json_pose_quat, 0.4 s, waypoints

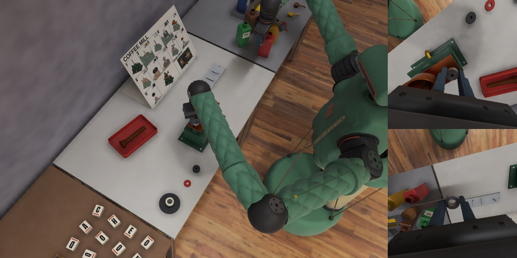R 509 -303 242, 0 0 -100, 38 93 0, 33. L 741 136 158, 0 0 -100, 92 39 0, 26. Camera 691 897 1384, 4 -51 -86, -99 -15 4
{"right": {"position": [0.509, -0.303, 0.242], "rotation": [0.000, -0.191, -0.982, -0.001], "gripper": 0.033}, "left": {"position": [0.741, 0.136, 0.158], "rotation": [0.000, -0.553, -0.833, -0.002], "gripper": 0.026}}

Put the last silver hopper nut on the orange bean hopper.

{"right": {"position": [0.509, -0.304, 0.242], "rotation": [0.000, -0.191, -0.982, 0.000], "gripper": 0.000}, "left": {"position": [0.741, 0.135, 0.154], "rotation": [0.000, -0.550, -0.835, 0.001], "gripper": 0.000}}
